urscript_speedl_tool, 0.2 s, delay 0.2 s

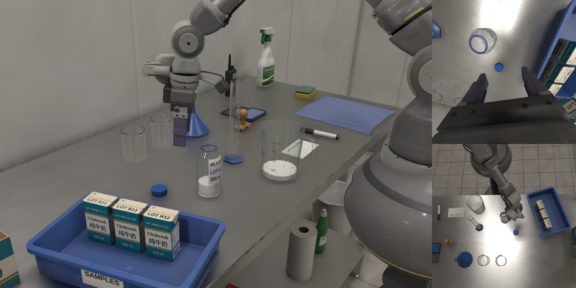R -77 403 920, -8 100 2, -5 2 -100, 74. Camera 594, 0 42 91, 100 -1 0

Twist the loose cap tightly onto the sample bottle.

speedl(in_tool([-0.053, -0.037, 0.035, -0.07, 0.10, -1.07]), a=5)
rq_move(71)
